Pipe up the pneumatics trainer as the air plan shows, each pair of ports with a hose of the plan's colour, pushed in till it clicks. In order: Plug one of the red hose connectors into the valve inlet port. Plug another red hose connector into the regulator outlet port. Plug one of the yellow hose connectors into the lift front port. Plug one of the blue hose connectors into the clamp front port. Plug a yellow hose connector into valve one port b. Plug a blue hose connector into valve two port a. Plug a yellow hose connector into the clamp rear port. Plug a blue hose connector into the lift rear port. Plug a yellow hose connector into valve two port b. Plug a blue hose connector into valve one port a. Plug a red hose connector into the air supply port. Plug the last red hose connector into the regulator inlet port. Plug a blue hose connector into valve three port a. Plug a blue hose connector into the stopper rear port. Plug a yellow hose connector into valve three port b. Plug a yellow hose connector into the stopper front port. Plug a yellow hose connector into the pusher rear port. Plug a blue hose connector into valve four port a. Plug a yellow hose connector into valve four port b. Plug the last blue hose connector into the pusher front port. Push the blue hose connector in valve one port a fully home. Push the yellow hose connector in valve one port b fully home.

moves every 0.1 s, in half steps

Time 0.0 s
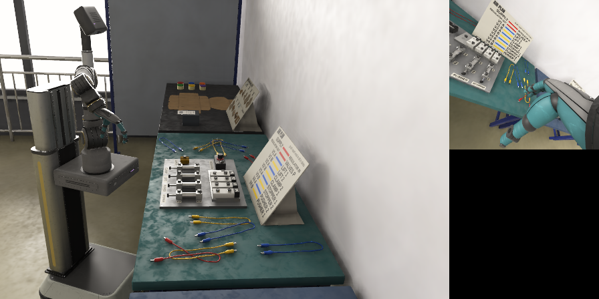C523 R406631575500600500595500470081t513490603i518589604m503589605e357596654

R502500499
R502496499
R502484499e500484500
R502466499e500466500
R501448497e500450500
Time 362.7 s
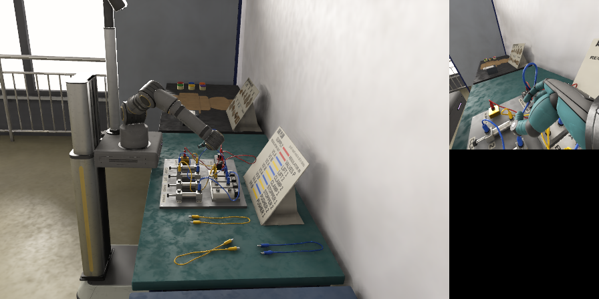C523 R486661641439559553566500576013t514521590i514558592m506536562e434600619

hold
hold
hold
hold
B500498500
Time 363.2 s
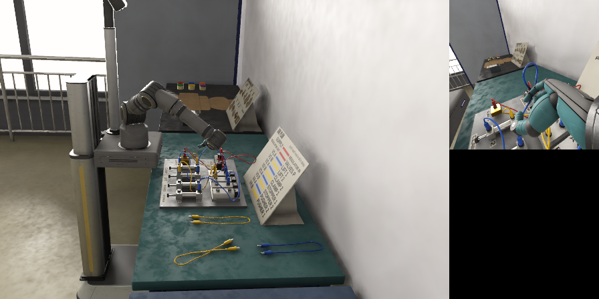C523 R486661641437559550562500579013t514521590i514558592m506536562e435601620

B500491500
B501481500
B501470501
B501460501
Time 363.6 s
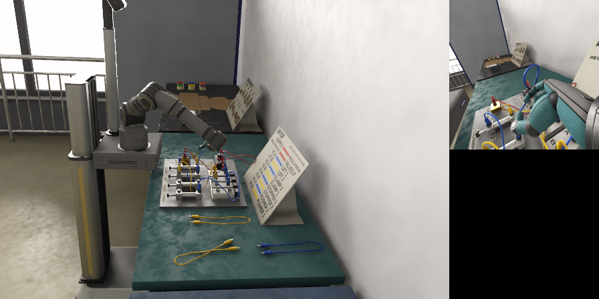C523 R487661635437559549562501579013t514521590i514558592m506536562e436601613

B501451501
B502443501
B503437502
B503432502
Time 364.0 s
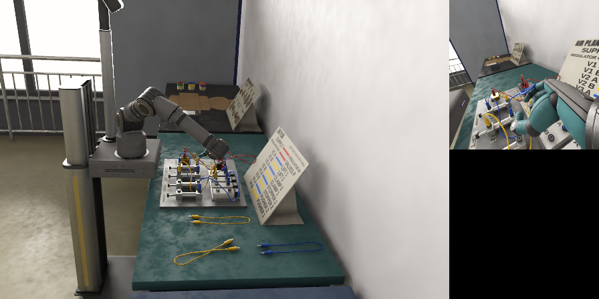C523 R489661613436559549562501579013t514521590i514558592m506536562e439601591

B502428502
B502426501
B502427501
B503429502
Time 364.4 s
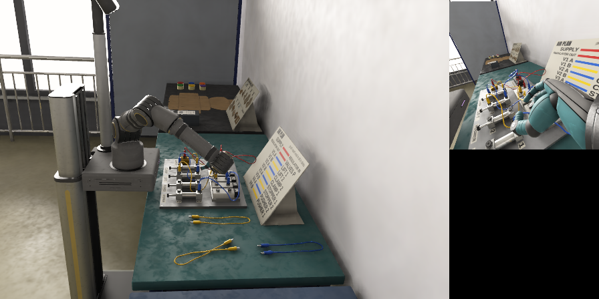C523 R492661583436559549561500579013t514521590i514558592m506536562e442601562

B502432502
B502436501
B502443501
B502450501
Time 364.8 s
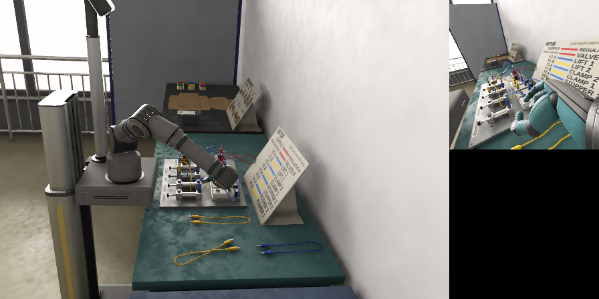C523 R495661557436559549561500579013t514521590i514558592m506536562e445601536

B501459501
B501469501
B501479501
hold
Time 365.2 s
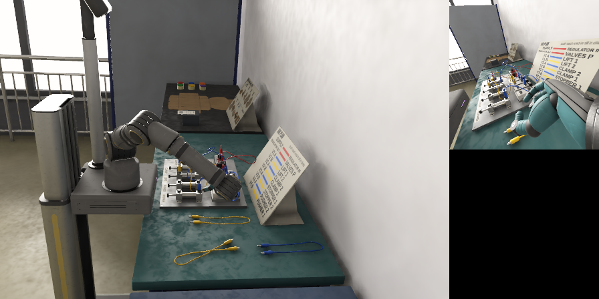C523 R497661544436559549561500579013t514521590i514558592m506536562e447601523

hold
hold
hold
hold
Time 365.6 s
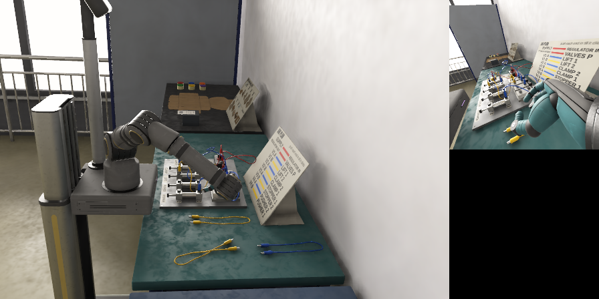C523 R497661544436559549561500579013t514521590i514558592m506536562e447601522

hold
hold
R502504504499490498500
R502510506499480498500
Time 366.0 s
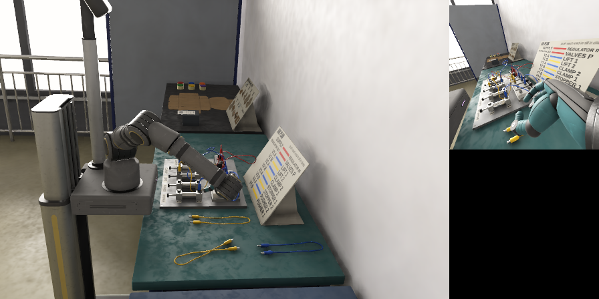C523 R497661544435560547559500581013t514521590i514558592m506536562e447601522

R504526514498468496500
R503544523498462496500
R504566531498456494500
R502584536498454494500
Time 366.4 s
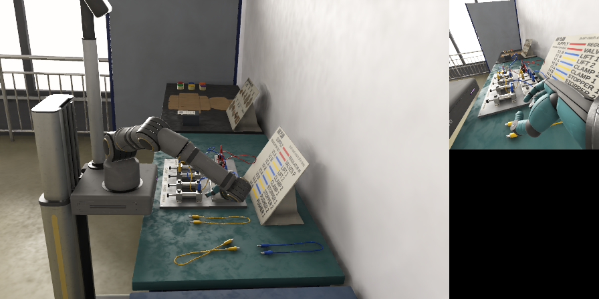C523 R497668547428561533542500591013t514521590i514558592m506536562e453606524

R502598540497452493500
R503606542497452493500
R502606540497454493500
R502602536498458494500
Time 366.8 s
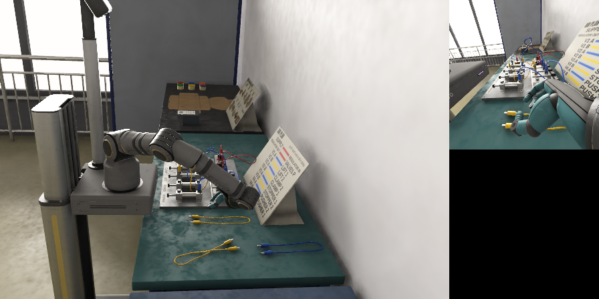C523 R497684553425564514518500598013t514521590i514558592m506536562e462616527

R502592530499460494500
R502582525499464494500
R502568519500470496500
R499554513500476496500
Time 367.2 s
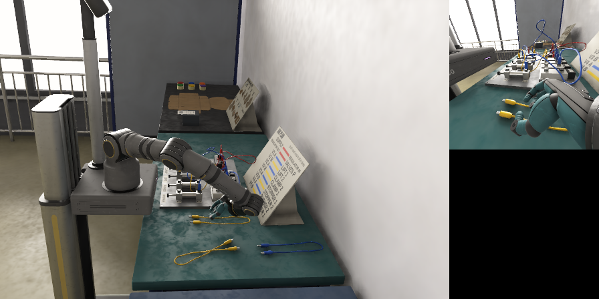C523 R498697556425566500499500600013t514521590i514558592m506536562e469626533

R499534507
R499518503499492498500
R500506500
hold
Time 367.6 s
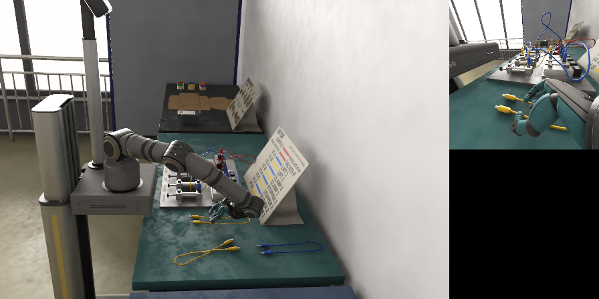C523 R498700556426567496495500600013t514521590i514558592m506536562e471629535

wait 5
R499498498
hold
hold
R475510502500498500500
R452520505501498497500
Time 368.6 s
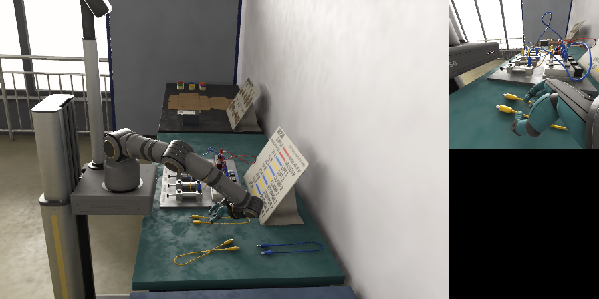C523 R496701556426567496494500600013t514521590i514558592m506536562e470628535

R440528506
R444530506
R460534504
R475536502
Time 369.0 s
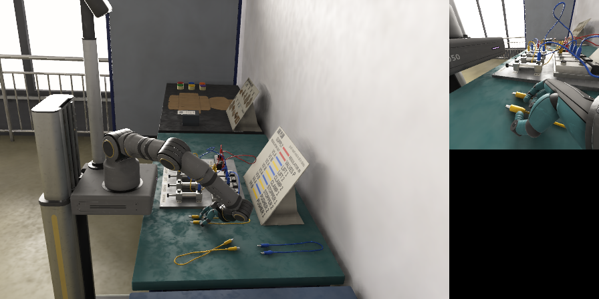C523 R488706557427568495494500600013t514521590i514558592m506536562e468625531

R487528501
hold
hold
hold
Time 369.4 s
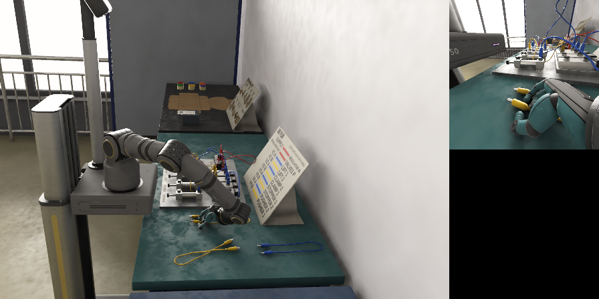C523 R487708557427568496494500600013t514521590i514558592m506536562e468627531

Rm499500501
hold
Rt500503500i500497500
Rt500505500i500495500
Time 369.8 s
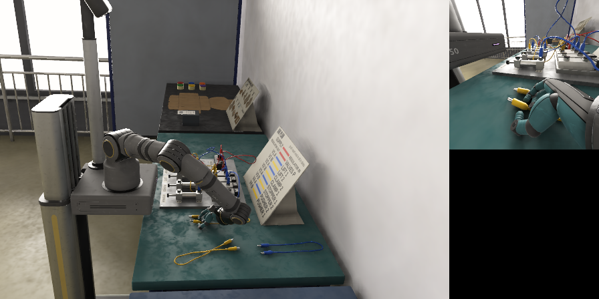C523 R487708557427568496494500600011t514522590i514556592m505536562e468627531

hold
Ri500495500m501500500
Ri501495500
Rt500501500i501494500
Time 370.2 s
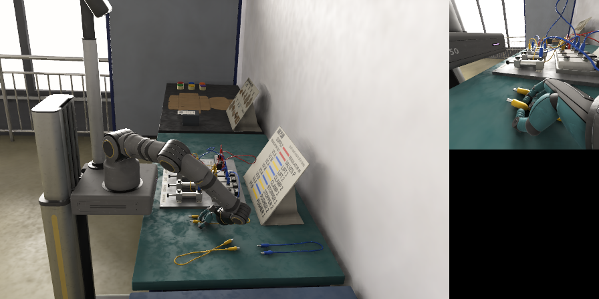C523 R487708557427568496494500600005t514526590i515551592m506536562e468627531

Rt500502500i501494499
Rt500503500i500494499
Rt500501499i500496498
Rt501510495i502489494m500501499
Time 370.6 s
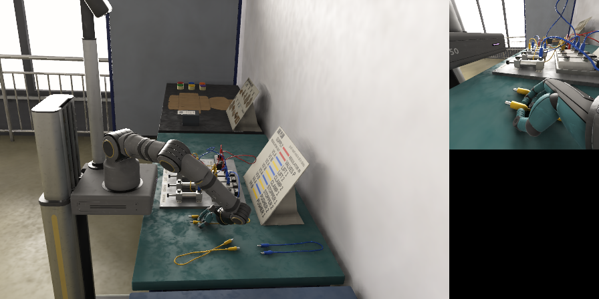C523 R487708557427568496494500600002t514527590i515547592m506536562e468627531

Rt502517490i504483488m500500497
Rt503519489i504482487
Rt502518490i502483488m500500497
R500500500t502514494i502487492m500500497
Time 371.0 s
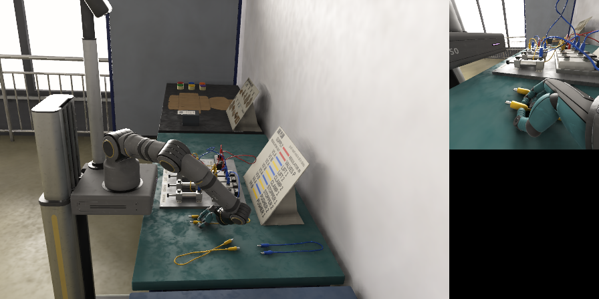C523 R487708557427568496494500600001t514528590i516546592m506536558e468627531

Rt502509496i502490495
Rm500500497
hold
Rm500500497
R500496500499498498500
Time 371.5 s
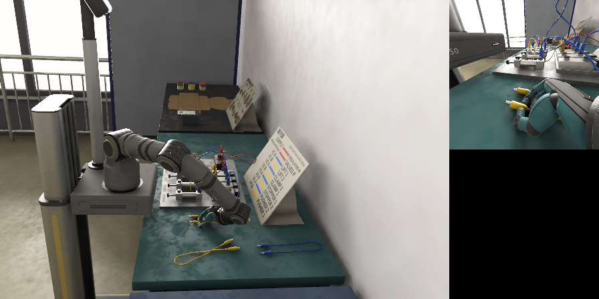C523 R487709557427568496494500600001t515528590i515546592m506536555e468627531

R502470504500498496500
R501440508500498489500m500501499
R502420514501498478500
R503414523502498464500
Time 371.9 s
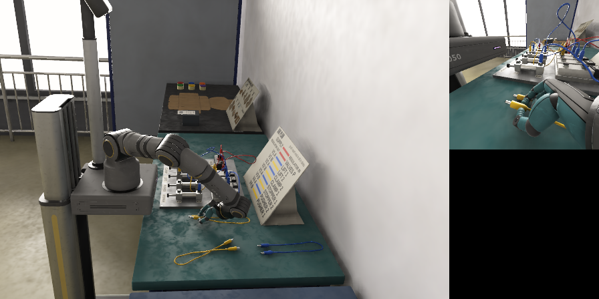C523 R487702558430571495493500600002t515528590i515546592m506537553e466620530

R504418531505498455500
R507422536505498450500
R507428543504498448500t501511495i502489493e436408497
R510432548504496448500t501510495i502490494
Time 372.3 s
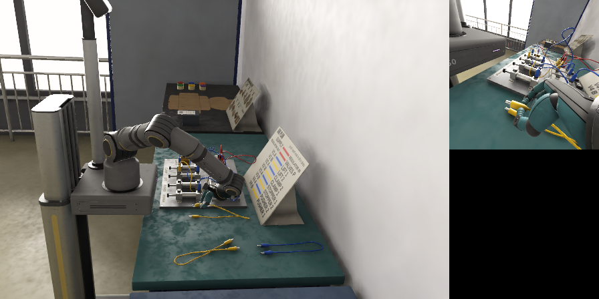C523 R489692562447585495492500600002t515528590i516546592m506537553e457603529

R510438554504496448500
R512442560506496447500t501511495i501489493
R514448564507496449500t501510496i501490494
R515452565507496449500t501511495i501489493
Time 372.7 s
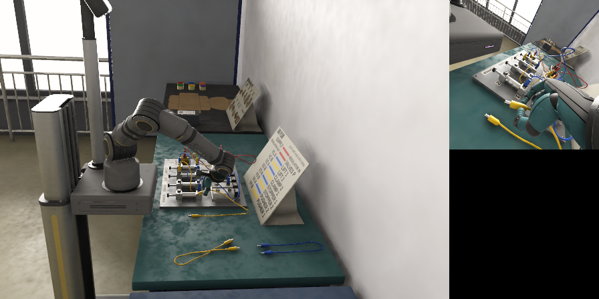C523 R492682572476597497489501599002t515528590i517546592m506537553e447592531

R516458567507498449500t501510496i500490494
R517462571508498447500t501511495i500489493
R517468571508498447500t502513493i500487491
R517474571508496447500t503515492i499486490
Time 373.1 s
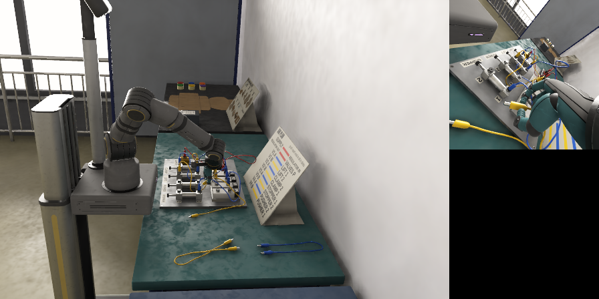C523 R495676583504600500488500599002t513528591i518546592m506537553e439585533

R517480571506496447500t504517490i501485489
R519484570508496447500t504519489i503483488
R519488570508496447500t504520488i504482486
R518494568509498449500
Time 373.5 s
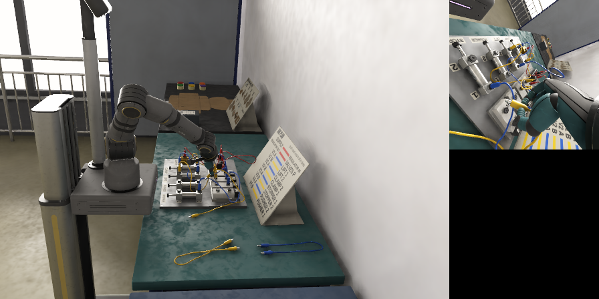C523 R499673594531595504486501599001t515528590i516546592m506537553e435584533

R517500565509498449500
R514506564509496449500
R514512559510496446500
R513516555510496446500
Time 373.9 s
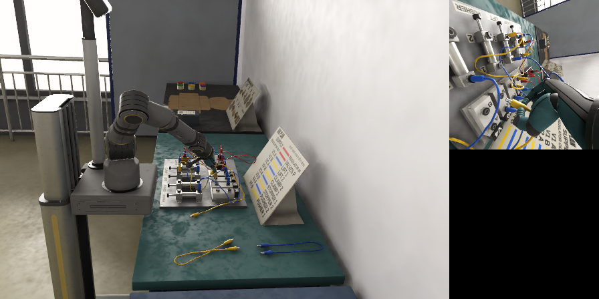C523 R501673603553585508485501599001t515528590i516546592m506537553e438588529

R512522549510496446500
R510528544510496448500
R509532535509498450500
R505536528509498455500
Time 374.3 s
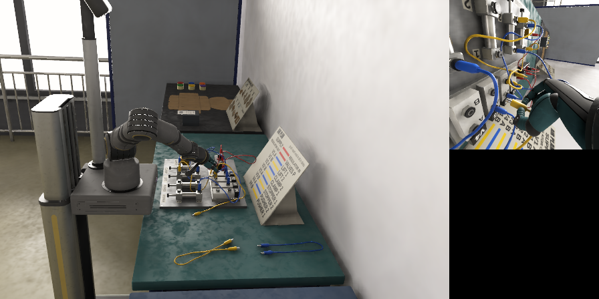C523 R505676611576564513483500598001t515528590i516546592m506537553e446600522

R503542523507498465500e545600472
R501546517505498476500t503518490i504483488e537592480
R500538511503500486500t502513493i503487492m500501499
Rt501509496i502491495
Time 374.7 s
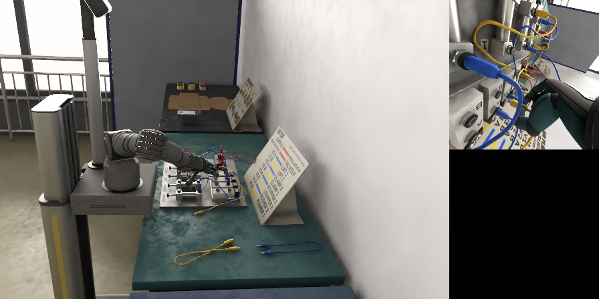C523 R505682615585550516482500598001t515528590i516546592m506538553e452614519

hold
R500504500
hold
hold
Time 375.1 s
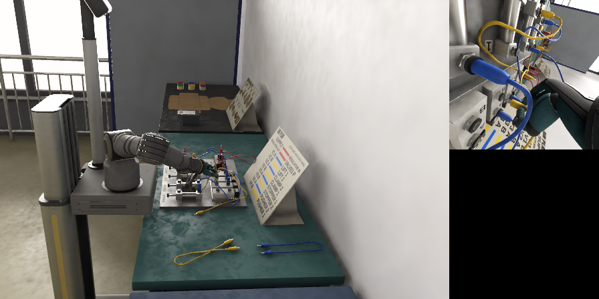C523 R505684615586549515482500598002t515528591i516546592m506538552e453616518

hold
hold
hold
hold
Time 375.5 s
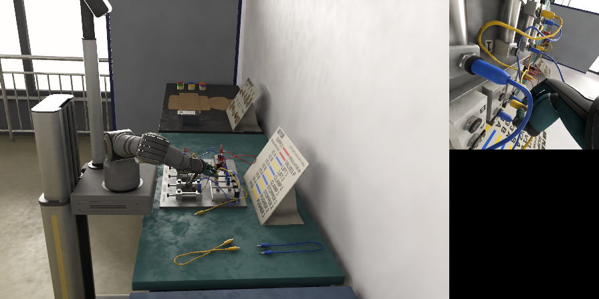C523 R505684615586549515482500598002t515528591i516546592m506538552e453616518

hold
hold
hold
hold
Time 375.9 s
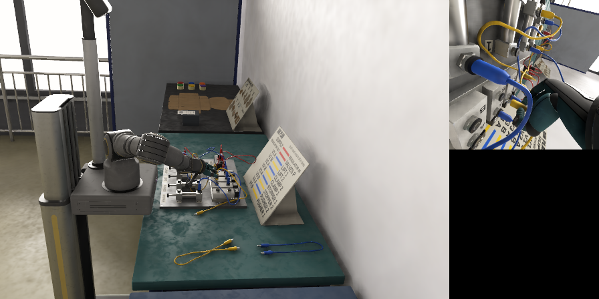C523 R505684615586549515482500598002t515528591i516546592m506538552e453616518

R502504499506500498500
R502506499509500496500
R502506499509500496500
R502504499
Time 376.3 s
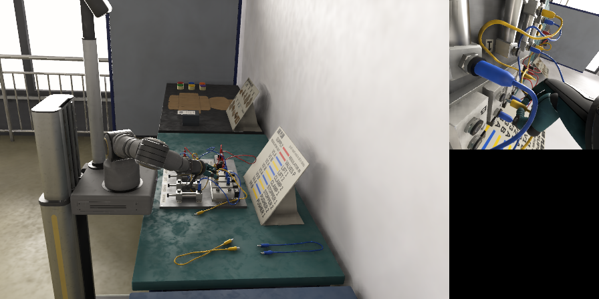C523 R505684615586547517482497598002t515528591i516546592m506538552e452620517

hold
hold
hold
R500500500
R500502500
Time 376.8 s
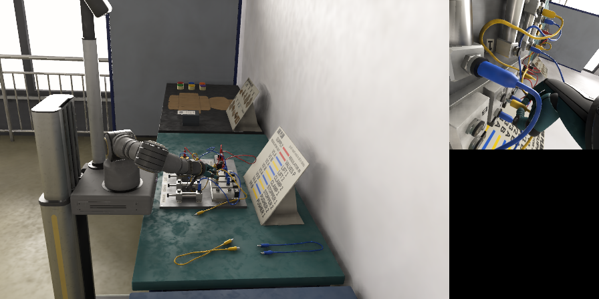C523 R505685615587547518482496598002t515528591i516546592m506538552e452622516

R497504499
hold
R499504498
R500506500
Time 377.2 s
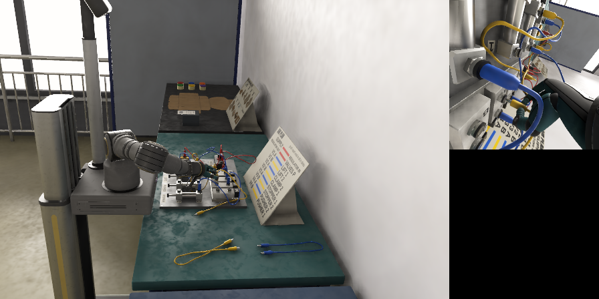C523 R505685615587546518482496598002t515528591i516546592m506538552e452622516

R500506500
R500506500
R502506499
hold
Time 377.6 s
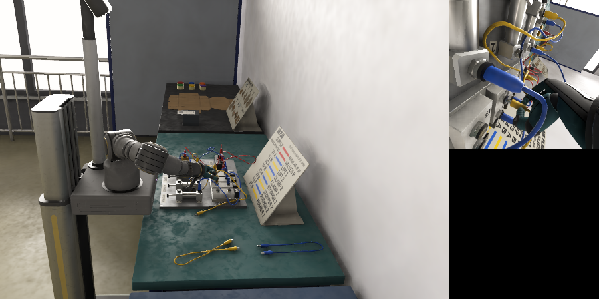C523 R505686615587546518482496598002t515528591i516546592m506538552e452623516

R502504499
Rt501511494i502489493m500500501
Rt501513494i503487492
Rt502515492i503485490
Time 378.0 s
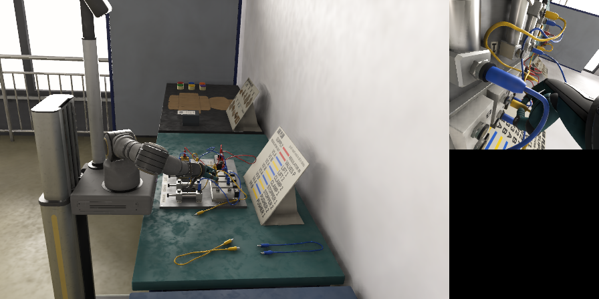C523 R505687615587547518482496598002t515528590i516546592m506538553e452623516

Rt502517491i503484489
Rt502519489i504482487
Rt503521487i505481485
R500504500i505480484
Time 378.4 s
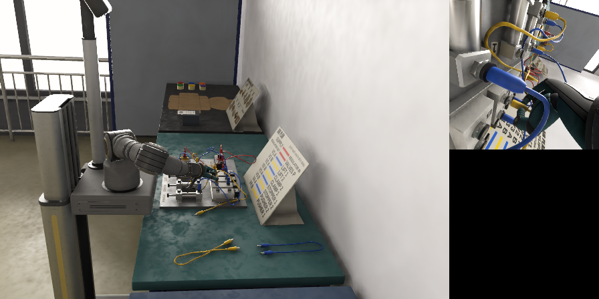C523 R505687615587547518482496598002t514528590i516546592m506538553e452623516

R500510500
R500514500t503521487
R502516499
R502516499
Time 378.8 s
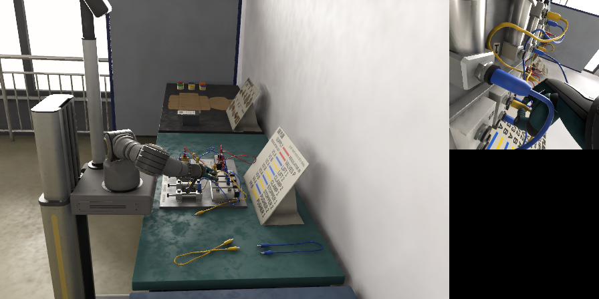C523 R505688615587546518482496598001t514528590i515546592m506538553e453624516

R502518499
hold
hold
hold
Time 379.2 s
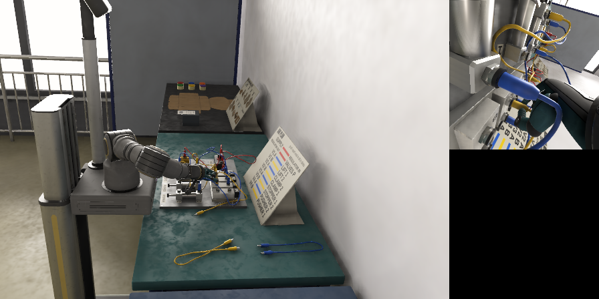C523 R505689615587546518482496598001t513529590i515546592m506538553e453626516

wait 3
R502504499
R502500499
R502496499
R501494497
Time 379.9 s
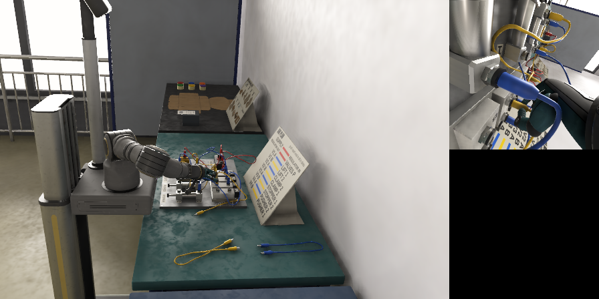C523 R505689615587547518482496598001t513529590i515546592m506538553e453625516

hold
Rt504520488i505481486
R500496500t503517491i504483489m500500499
Rt502519489i504482487
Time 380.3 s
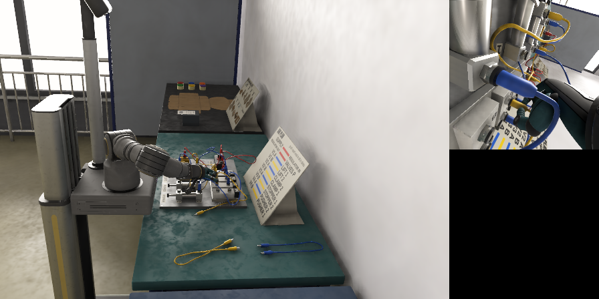C523 R505689615587547518482496598001t515528591i516546592m506538553e453625516

Rt503521487i505480485
Rt503522486i505480484
hold
Rm500500501
R500500500
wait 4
Rt502518490i504484488m500499501
R499498498t501507497i501497496m500498505
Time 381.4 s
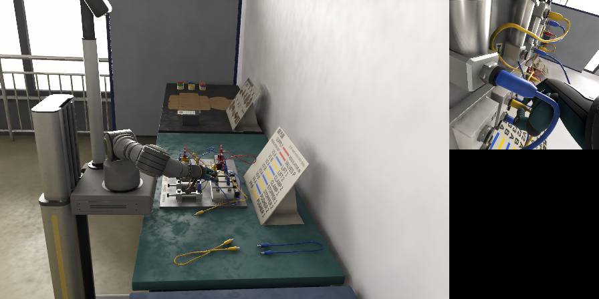C523 R505689615587546518482496598001t515528591i516546592m506538553e453625516

Rt500496500i499509499m499499506
Rt500493500i499512499m499498507
R500498500t499492501i498512500m500500502
Rt500495500i499509500m500500502
